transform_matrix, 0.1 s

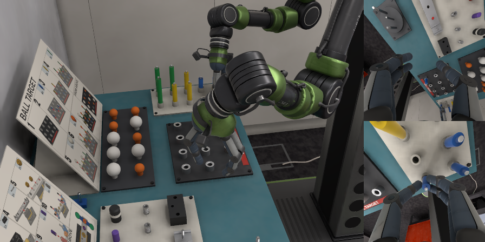R 379 -35 50, 0 0 -100, -35 -94 0, 9, tips 0 -13 146, 12 12 147, -12 14 147. L 489 501 207, 0 0 -100, 84 -54 0, 48, tips 0 33 146, 12 -32 147, -12 -32 147. Base. Camera 616 1215 843, -7 -81 -59, -99 12 -4
right matrix: 0.938 -0.348 -0.003 0.379 -0.348 -0.938 -0.001 -0.035 -0.002 0.002 -1.000 0.050; gripper: 0.009; thumb: 0.000 -0.013 0.146; index: 0.012 0.012 0.147; middle: -0.012 0.014 0.147
left matrix: 0.538 0.843 0.000 0.489 0.843 -0.538 0.002 0.501 0.002 -0.001 -1.000 0.207; gripper: 0.048; thumb: 0.000 0.033 0.146; index: 0.012 -0.032 0.147; middle: -0.012 -0.032 0.147
base: 0.000 0.000 0.000

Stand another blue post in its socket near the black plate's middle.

right matrix: 0.938 -0.348 -0.003 0.379 -0.348 -0.938 -0.001 -0.035 -0.002 0.002 -1.000 0.061; gripper: 0.000; thumb: 0.000 -0.004 0.142; index: 0.012 0.007 0.144; middle: -0.012 0.008 0.144
left matrix: 0.538 0.843 -0.001 0.489 0.843 -0.538 0.002 0.502 0.001 -0.002 -1.000 0.207
